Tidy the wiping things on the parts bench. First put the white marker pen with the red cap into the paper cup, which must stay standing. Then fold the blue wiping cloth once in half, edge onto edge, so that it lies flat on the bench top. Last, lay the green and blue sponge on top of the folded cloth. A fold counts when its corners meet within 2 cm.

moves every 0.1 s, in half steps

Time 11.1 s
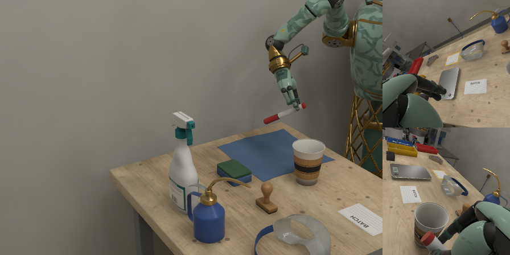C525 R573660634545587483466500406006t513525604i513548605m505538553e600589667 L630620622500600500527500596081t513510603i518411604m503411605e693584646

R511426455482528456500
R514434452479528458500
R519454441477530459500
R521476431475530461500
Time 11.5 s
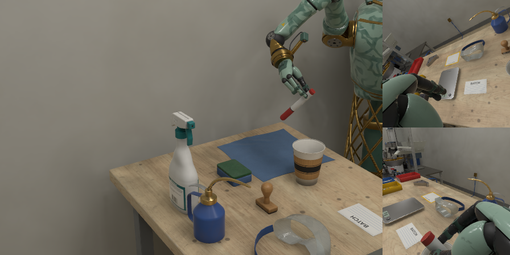C525 R576647621564565459446500416006t513525604i513548606m505538553e600586670 L630620622500600500527500596081t513510603i518411604m503411605e693584646

R521494421472530462500
R522506417472530464500
R521510429474526471500e495534470
R517508448480518481500
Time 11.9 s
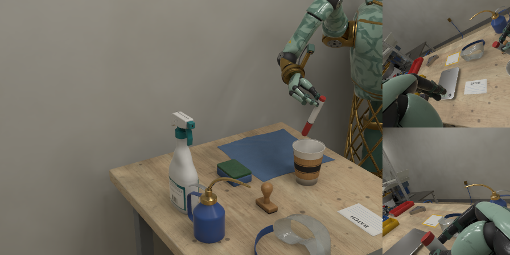C525 R580647603567538436431500428006t513525604i513548606m505538553e598591666 L630620622500600500527500596081t513510603i518411604m503411605e693584646

R512504474488510491500
R505502495497504497500
hold
R503500505
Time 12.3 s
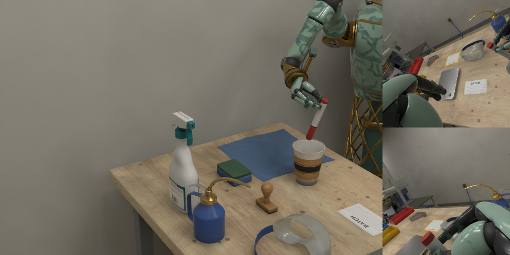C525 R581647601566534433429500430006t513525604i513548606m505538553e598592664 L630620622500600500527500596081t513510603i518411604m503411605e693584646

R503502503
R504514501
R504532501
R501548502
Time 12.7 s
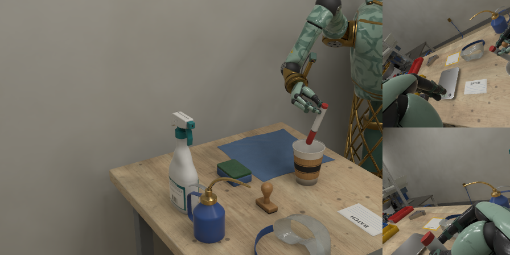C525 R581652601566534433429500430006t513525604i513548606m505538553e597595663 L630620622500600500527500596081t513510603i518411604m503411605e693584646

R501558502
R503562503
R503562505
R503562505
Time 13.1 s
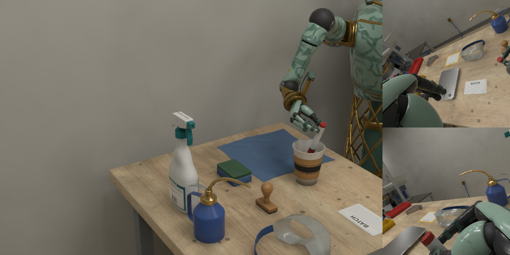C525 R581666601566534433429500430006t513525604i513548606m505538553e592605659 L630620622500600500527500596081t513510603i518411604m503411605e693584646

R503562505e490558481
R503550503
R503536503
R503520503
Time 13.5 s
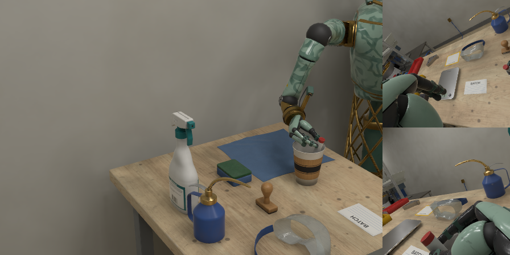C525 R581676601566534433429500430006t513525604i513548606m505538553e590615656 L630620622500600500527500596081t513510603i518411604m503411605e693584646

hold
hold
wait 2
Rt502511497i502491497
Rt501504499i501497499
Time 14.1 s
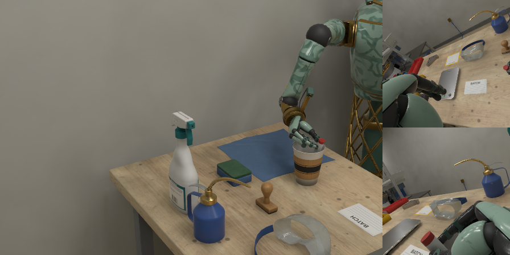C525 R581676601566535433429500430006t513525604i513548606m505538553e590616656 L630620622500600500527500596081t513510603i518411604m503411605e693584646

Rt500499500i500501500
Rt500498500i499502500
Rt500496500i499503500
Rt500496500i499504500
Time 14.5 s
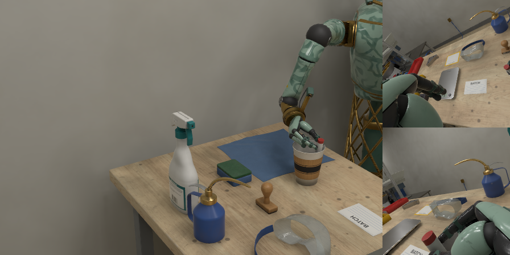C525 R581677601566535433429500430009t513523604i513551606m505538553e590616656 L630620622500600500527500596081t513510603i518411604m503411605e693584646

Rt500492500i500511500m500498503
Rt500495500m500499503
Rt500497500m500500505
Rm500500505
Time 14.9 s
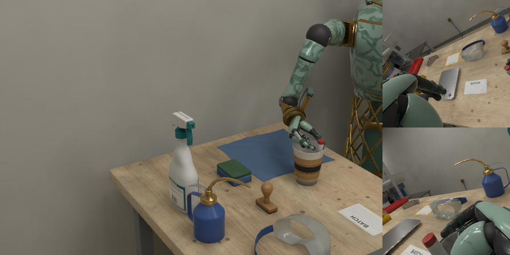C525 R581676601566535433429500430020t513517604i513561606m505537556e590615656 L630620622500600500527500596081t513510603i518411604m503411605e693584646

Rm500500505
Rm500499504
Rm500500503
hold
hold
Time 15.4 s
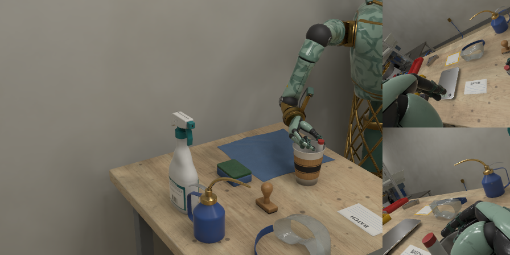C525 R581676601566535433429500430020t513517604i513562606m505537562e590615656 L630620622500600500527500596081t513510603i518411604m503411605e693584646

hold
R503498503
R503488503e500494498 L503490503e495494497
R504472501e500478498 L503472503e495476497
R504458501e500466500 L503460503e495464497
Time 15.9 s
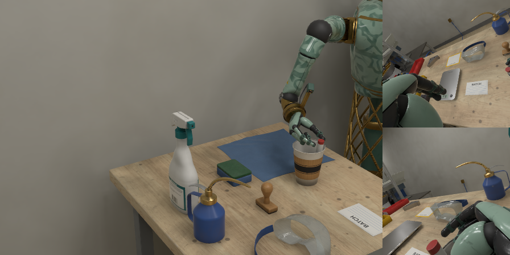C525 R581672601566535433429500430020t513517604i513562606m505537562e590612656 L630616622500600500527500596081t513510603i518411604m503411605e693581646

R503454503e500462500 L505456503e495462497
R503458503e498466500 L505460503e495464497
R503470503e499476498 L504472501e495472495
Le495488495
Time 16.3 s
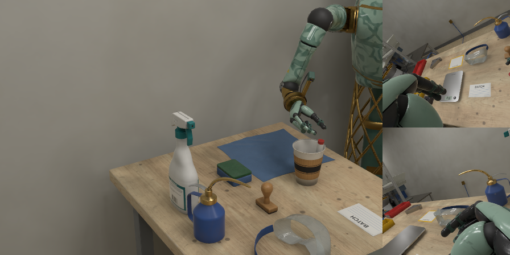C525 R581664602566535433429500430020t513517604i513562606m505537562e590604656 L630608622500600500527500596081t513510603i518411604m503411605e693573646

hold
hold
hold
hold
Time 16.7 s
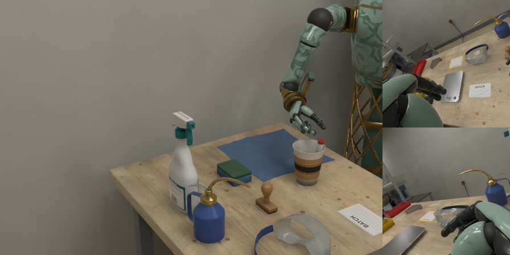C525 R581665601566535433429500430020t513517604i513562606m505537562e590604656 L630608622500600500527500596081t513510603i518411604m503411605e693572646

R514496528508502508500t500501500i500498499
R526492554519506515500i500499499
R537490575530508522500
R544494591539506526500
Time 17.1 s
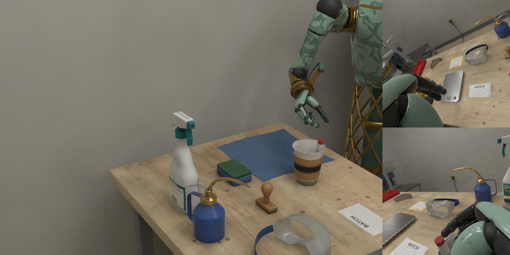C525 R586664614557554438425502434019t513517604i513561605m505537562e597595656 L630608622501600500527500596081t513510603i518411604m503411605e693572646

R542512589546502524500e567456504
R535532576550498516500
R528554560549498512500e531492499
R524570547547502511500e514506495
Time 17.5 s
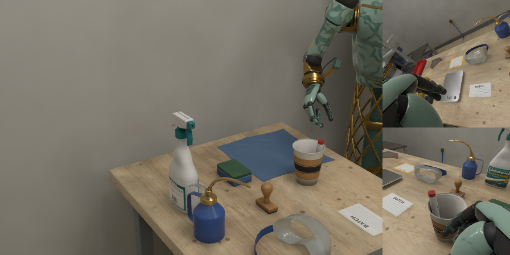C525 R593674630548579461424516438019t513518604i513561605m505537562e608588657 L630608622500600500527500596081t513510603i518411604m503411605e692573646

R521574532534514523500e535528482
R520572519518522535500e566554473
R521572513508522535500e570574474
R520572511503518530500e542580479
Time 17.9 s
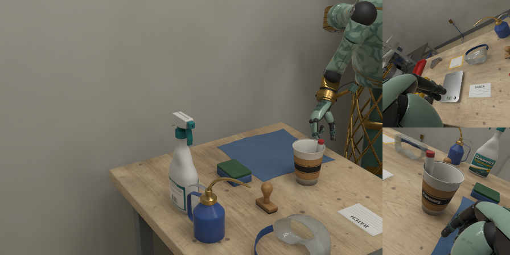C525 R596691634524591467413505451019t513518604i513561605m505537562e620599652 L630608622501600500527500596081t513510603i518411604m503411605e693573646

R514560510500510518500e504564484
R506542508501504506500e480542491
R499522504e484520496
Re496504499 L497500503
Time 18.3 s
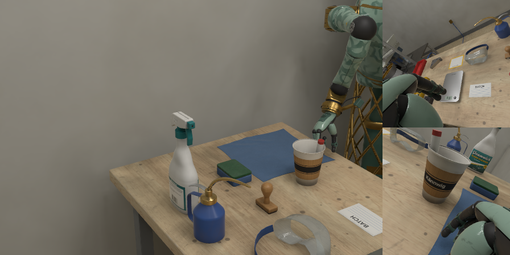C525 R597699635518593467411500454019t513518604i513561605m505537562e619609649 L630608622500600500527500596081t513510603i518411604m503411605e692572646

hold
hold
R501510502e490508498
R500520502e480520497
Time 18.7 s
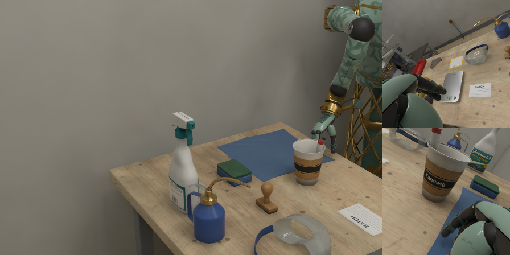C525 R596701635518593467411500454019t513518604i513561605m505537562e618610649 L630608622500600500527500596081t513510603i518411604m503411605e692572646

R498524501e480524497
R497522503e482520498
R499512504e488512499
R501504502e492504500
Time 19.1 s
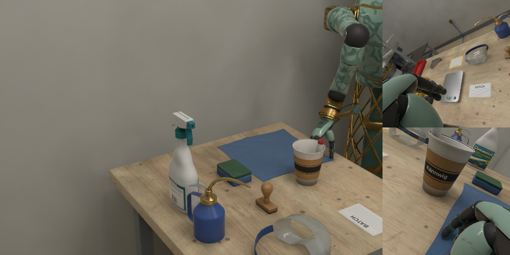C525 R596704635518593467411500454019t513518604i513561605m505537562e615614649 L630608622500600500527500596081t513510603i518411604m503411605e692572646

R501500502500500502500t500501500
Rt500506499i500496500m500500499
Rt501511498i501491499m500500497
Rt500513497i501488498
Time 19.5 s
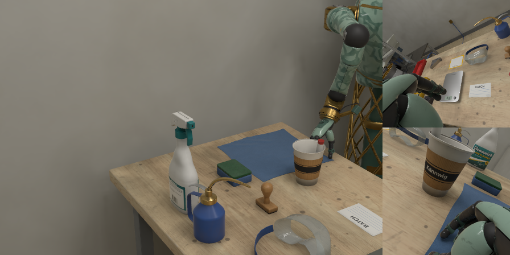C525 R596704635517593467411500454009t514524603i514555604m506537560e615614649 L630608622500600500527500596081t513510603i518411604m503411605e692572646

Rt500508498i500492498m500500497
Rt499492501i499507501m500500502
Rt499496502i499503502m500500503
Rt499498502i499501502
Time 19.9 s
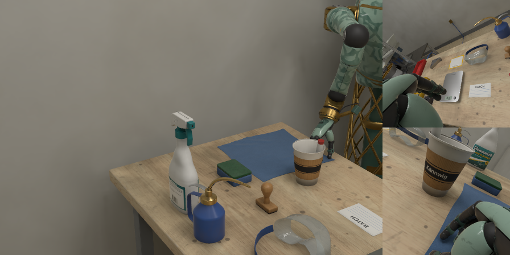C525 R596704635517593467411500454010t513524604i513555605m506537561e615614649 L630608622500600500527500596081t513510603i518411604m503411605e692572646

Rt500502501i500497501
Rt500504501i500495500
R502502500t500504500i501494500
Rt500505500i501494500
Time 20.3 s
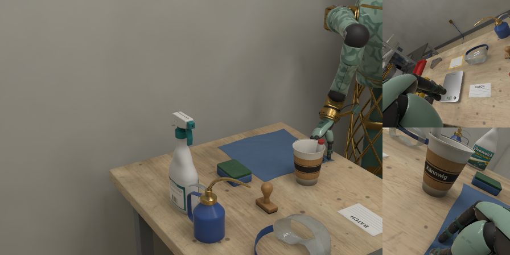C525 R596704635517593467411500454003t513527605i513550606m506537562e615614649 L630608622500600500527500596081t513510603i518411604m503411605e692572646

Rt500505500i501494500
R502502500t500504500i501494500
Rt499505500i500494499
R504504501t499505500i500494499
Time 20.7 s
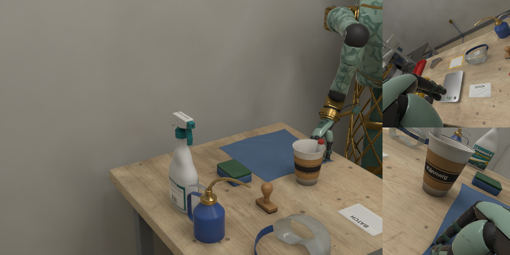C525 R596704635517593467411500454000t513531605i514545606m506537562e615614649 L630608622500600500527500596081t513510603i518411604m503411605e692573646

Rt500506500i501494498
R501504502t499501499i501493498
Rt500509497i502490497
R502504500t501515494i503484494m500500497
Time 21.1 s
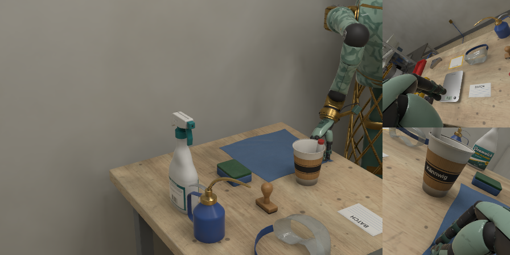C525 R596704635517593467411500454000t513532605i514544606m506537562e615614649 L630608622500600500527500596081t513510603i518411604m503411605e692573646

R501502502t501521492i503480491
hold
Rm500500497
Ri503481491
Rm500500497
R500496502m500500497
